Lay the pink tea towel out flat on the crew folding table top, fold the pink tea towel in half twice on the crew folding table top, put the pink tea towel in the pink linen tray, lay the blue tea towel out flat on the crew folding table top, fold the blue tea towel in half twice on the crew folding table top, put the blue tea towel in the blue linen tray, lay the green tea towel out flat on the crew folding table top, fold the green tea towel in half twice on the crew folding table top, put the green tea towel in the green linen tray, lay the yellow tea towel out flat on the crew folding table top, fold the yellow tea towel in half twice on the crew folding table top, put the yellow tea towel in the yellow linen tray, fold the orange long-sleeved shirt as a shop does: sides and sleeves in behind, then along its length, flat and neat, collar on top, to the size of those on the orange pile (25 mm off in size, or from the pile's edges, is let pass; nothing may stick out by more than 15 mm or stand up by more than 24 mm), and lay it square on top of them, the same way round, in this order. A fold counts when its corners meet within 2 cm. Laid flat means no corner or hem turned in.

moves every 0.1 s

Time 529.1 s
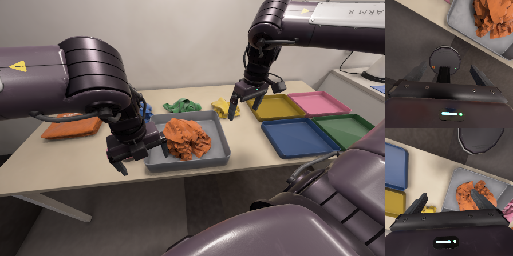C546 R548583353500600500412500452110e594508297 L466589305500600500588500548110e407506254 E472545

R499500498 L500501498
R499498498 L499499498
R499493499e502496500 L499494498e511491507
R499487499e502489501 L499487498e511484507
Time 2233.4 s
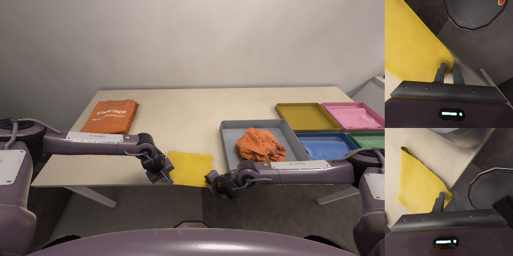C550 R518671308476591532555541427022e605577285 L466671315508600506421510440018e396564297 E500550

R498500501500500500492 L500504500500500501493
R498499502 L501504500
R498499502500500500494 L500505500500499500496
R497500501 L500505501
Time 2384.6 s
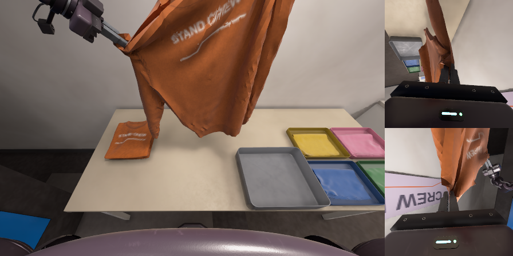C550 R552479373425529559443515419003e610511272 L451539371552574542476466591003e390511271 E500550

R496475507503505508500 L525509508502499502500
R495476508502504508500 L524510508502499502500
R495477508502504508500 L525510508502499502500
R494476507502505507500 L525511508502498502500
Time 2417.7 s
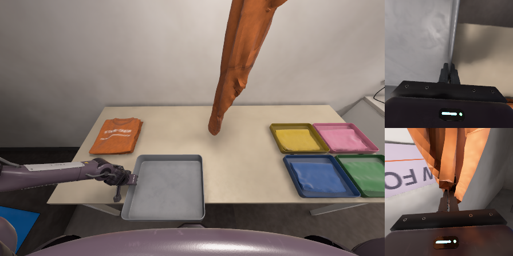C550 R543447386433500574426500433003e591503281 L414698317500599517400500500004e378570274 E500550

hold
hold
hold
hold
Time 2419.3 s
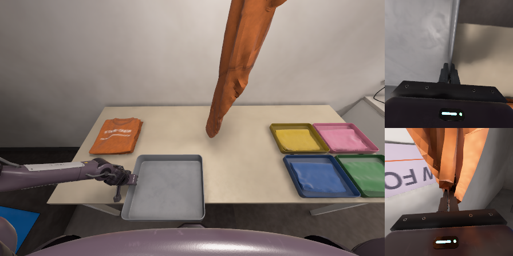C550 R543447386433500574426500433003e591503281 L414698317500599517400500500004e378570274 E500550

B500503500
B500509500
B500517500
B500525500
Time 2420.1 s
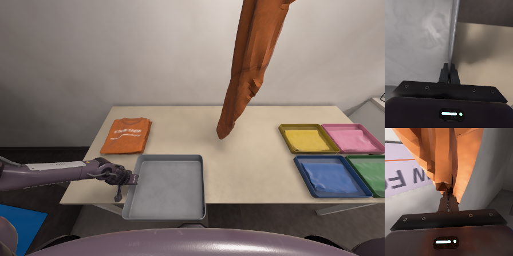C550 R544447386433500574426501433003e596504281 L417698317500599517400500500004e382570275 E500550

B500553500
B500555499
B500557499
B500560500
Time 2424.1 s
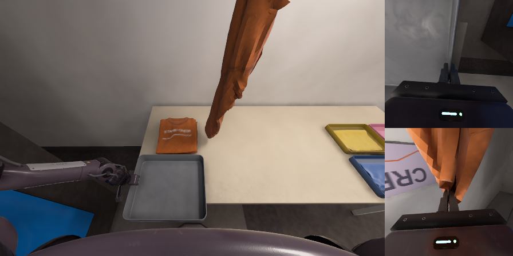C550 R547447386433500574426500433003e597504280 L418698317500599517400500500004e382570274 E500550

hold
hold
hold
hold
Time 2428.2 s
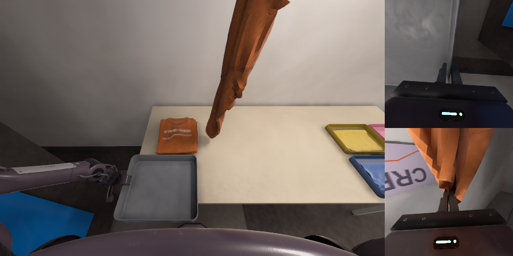C550 R547447386433500574426500433003e597504280 L408697317500599517400500500017e380568270 E500550

hold
L500501499500500500518
hold
hold
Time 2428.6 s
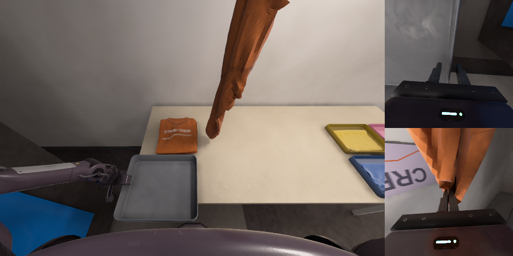C550 R547447386433500574426500433003e597504280 L408697317500599517400500500036e380568271 E500550

hold
hold
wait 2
L500495498
L499489498
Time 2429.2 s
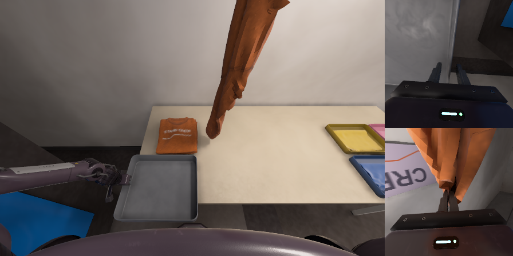C550 R547447386433500574426500433003e597504280 L408697316500599517400500500036e379568270 E500550

L499479497
L500471494
L501466494
L501465493
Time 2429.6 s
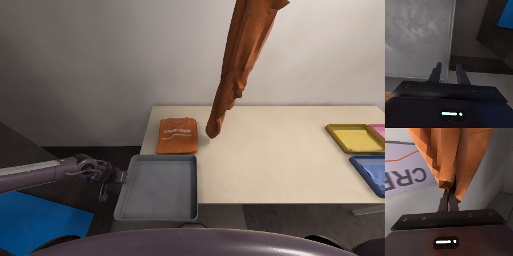C550 R547447386433500574426500433003e597504280 L408683315500599517400500500036e375562263 E500550

L501466492
L500470493
L500478496
L500488497
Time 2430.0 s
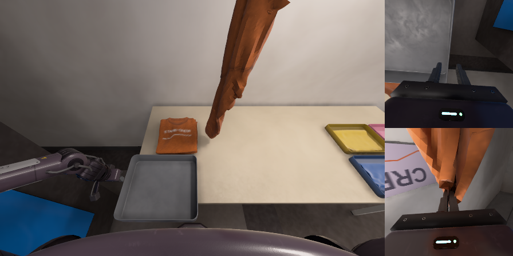C550 R547447386433500574426500433003e597504281 L408671313500599517400500500036e371557254 E500550

L500495499
hold
hold
hold
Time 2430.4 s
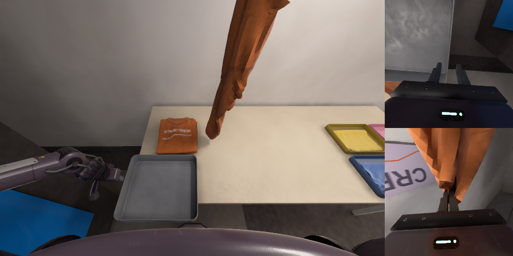C550 R547447386433500574426500433003e597504280 L408670313500599517400500500036e371556253 E500550

hold
hold
hold
L501501498
hold
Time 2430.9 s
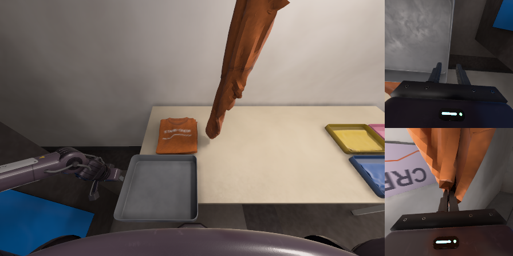C550 R547447386433500574426500433003e597504280 L408670312500599517400500500036e371556253 E500550

hold
L500501499
hold
hold
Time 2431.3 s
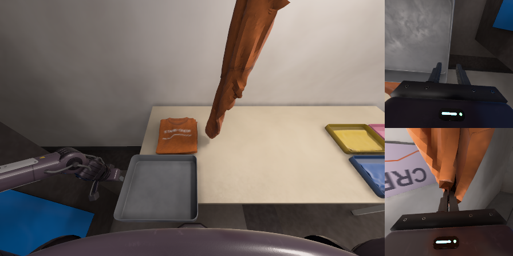C550 R547447386433500574426500433003e597504280 L408670312500599517400500500036e371556253 E500550

hold
hold
hold
hold
B500498500
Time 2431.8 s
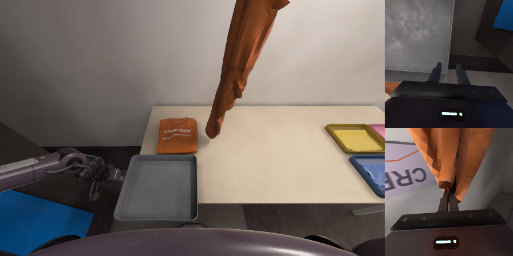C550 R547447386433500574426500433003e597504280 L408670312500599517400500500036e371556253 E500550

B500492500
B500484500
B500477500
B500471499
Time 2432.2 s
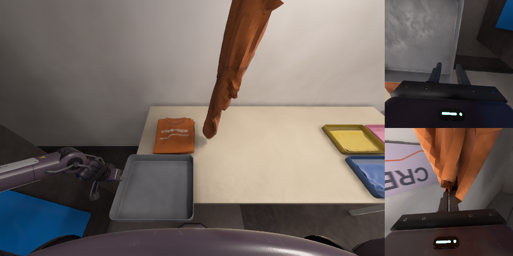C550 R547447386433500574426500433003e597504281 L409670313500599517400500500036e371556254 E500550

B499465499
B499459500
B500454500
B500450499
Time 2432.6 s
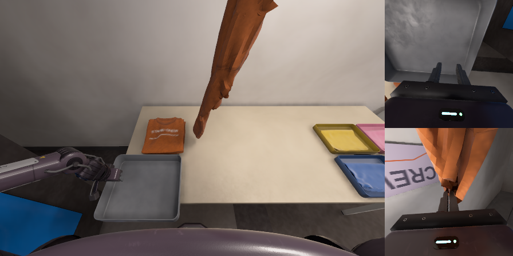C550 R547447386433500574426500433003e595504281 L408670313500599517400500500036e369556254 E500550

B500446499
B499442499
B499439499
B500437499
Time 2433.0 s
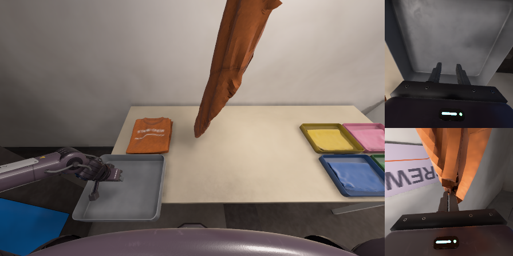C550 R547447386433500574426500433003e597504281 L408670312500599517400500500036e372556253 E500550

B500436500
B499435500
B499435499
B500436499
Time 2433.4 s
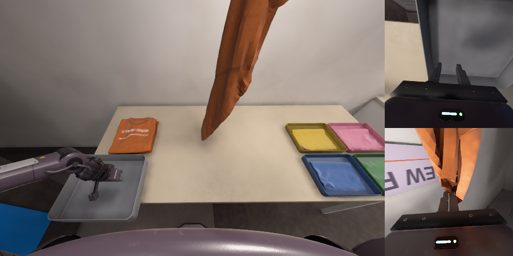C550 R546447386433500574426500433003e593504280 L408670312500599517400500500036e368556253 E500550

B500438499
B499440499
B499443499
B500446500
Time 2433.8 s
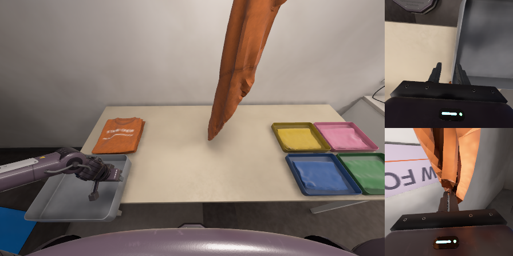C550 R546447386433500574426500433003e595504280 L407670312500599517400500500036e370556253 E500550

B500451499
B499456499
B499461500
B500467501
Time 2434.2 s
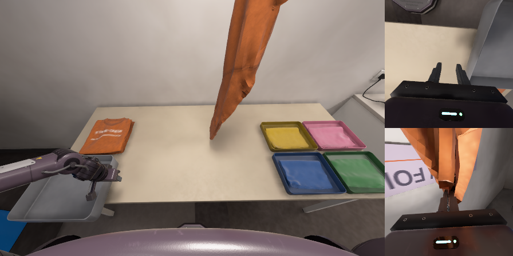C550 R542447387433500574426500433003e588503282 L403670313500599517400500500036e365556253 E500550

B500473500
B500479499
B500485499
B500492500
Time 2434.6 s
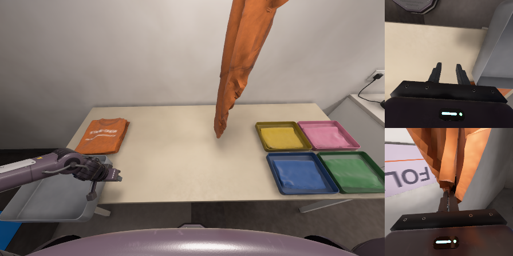C550 R543447387433500574426500433003e589503282 L403669313500599517400500500036e365556253 E500550

hold
hold
hold
hold
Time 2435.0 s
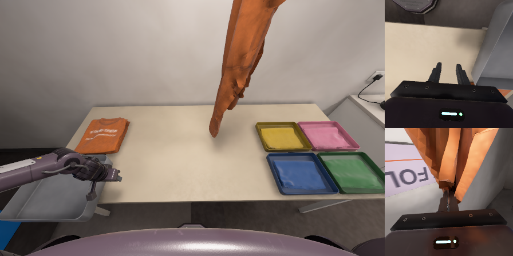C550 R542447387433500574426500433003e592503282 L404670313500599517400500500036e368556253 E500550

hold
hold
hold
hold
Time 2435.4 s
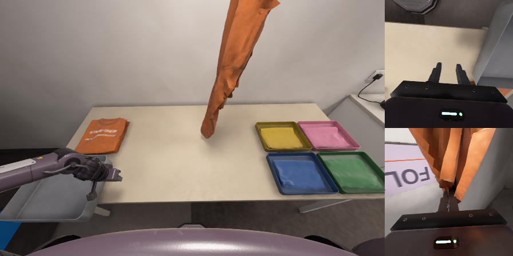C550 R543447386433500574426500433003e591503282 L404669313500599517400500500036e366556253 E500550

hold
hold
R499501498 L499501499
hold
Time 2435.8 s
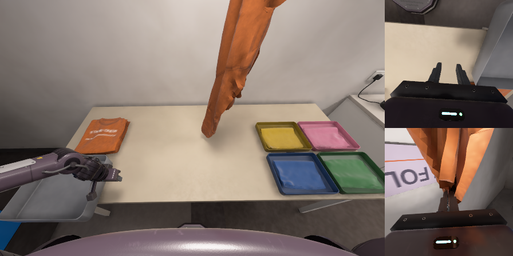C550 R543447386433500574426500433003e591503281 L404670313500599517400500500036e367556253 E500550

hold
hold
hold
hold
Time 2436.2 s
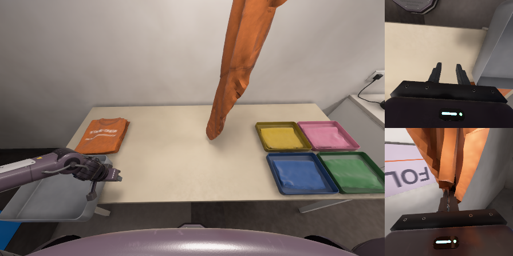C550 R543447386433500574426500433003e591503282 L404669313500599517400500500036e367556253 E500550

R497500498
hold
hold
hold
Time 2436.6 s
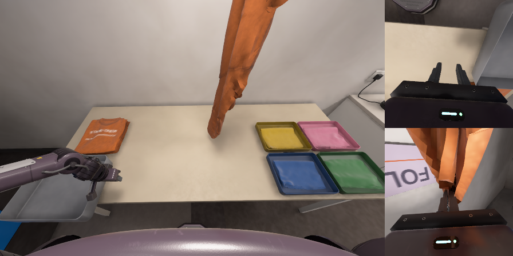C550 R543447386433500574426500433003e591503281 L404670313500599517400500500036e367556253 E500550

hold
hold
hold
hold
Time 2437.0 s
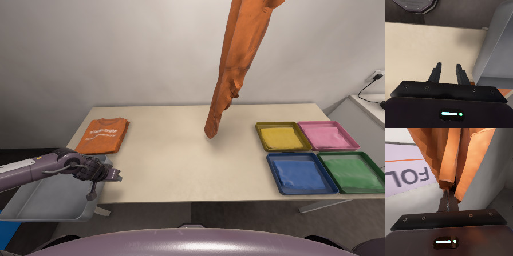C550 R543447386433500574426500433003e591503281 L404670313500599517400500500036e367556253 E500550

hold
hold
hold
hold
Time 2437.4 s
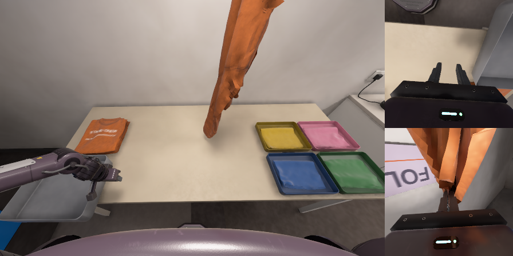C550 R543447386433500574426500433003e591503281 L404670313500599517400500500036e367556253 E500550

hold
hold
E498493
E491470
